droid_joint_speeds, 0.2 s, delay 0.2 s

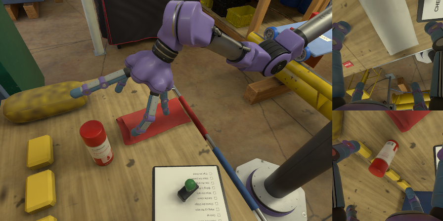R joints 51 5 70 36 -104 -56, 860 -320 208, 57 -4 -82, 6 100 0, 151, tips 0 -89 179, 142 0 161, 0 82 179, -146 0 158. L joints 62 -1 52 106 154 -144, 756 277 177, -2 13 -99, 24 -96 -13, 195, tips 0 110 179, 110 0 179, 0 -110 179, -110 0 179. Camera 940 45 616, -33 -57 -75, -89 46 4

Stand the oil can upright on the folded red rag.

[0.04, -0.01, -0.05, -0.07, 0.08, -0.04, 0.38, 0.000, 0.027, 0.000, 0.000, 0.000, 0.000, 0.000, -0.036, 0.000, 0.000, 0.000, 0.000, 0.00, 0.00, 0.00, 0.00, 0.00, 0.00, 0.00, 0.000, 0.000, 0.000, 0.000, 0.000, 0.000, 0.000, 0.000, 0.000, 0.000, 0.000, 0.000]
